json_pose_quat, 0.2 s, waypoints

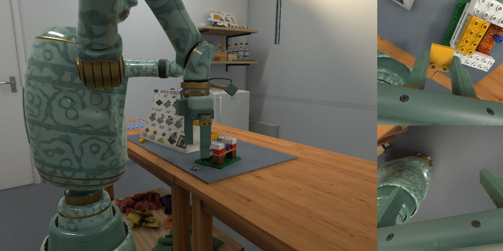R 294 -373 206, 0 0 -100, 0 -100 0, 110. L 456 88 177, -1 -1 -100, 64 -77 0, 30. Base. Camera 91 -982 386, 28 94 -20, 96 -29 -1
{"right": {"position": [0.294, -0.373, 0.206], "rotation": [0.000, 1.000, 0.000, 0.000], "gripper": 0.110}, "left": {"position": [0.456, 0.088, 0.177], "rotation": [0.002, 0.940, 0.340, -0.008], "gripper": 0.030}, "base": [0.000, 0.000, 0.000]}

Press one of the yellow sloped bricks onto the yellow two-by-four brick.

{"right": {"position": [0.294, -0.373, 0.205]}, "left": {"position": [0.498, 0.080, 0.177], "rotation": [0.006, 0.952, 0.305, -0.003], "gripper": 0.020}}
